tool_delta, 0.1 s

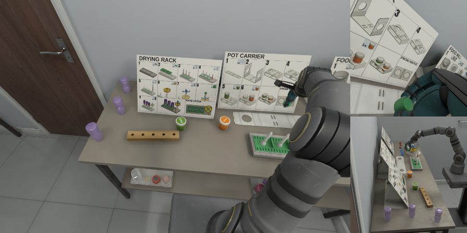R 468 476 476, 0 100 0, 67 0 74, 19, tips 13 22 104, 18 54 106, 3 53 105. Base. Head 5 50. Camera 679, 0 77 64, 100 0 0

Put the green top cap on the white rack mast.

R449512488500500507485t501513497i499491497m501497499 B500500500 E500500
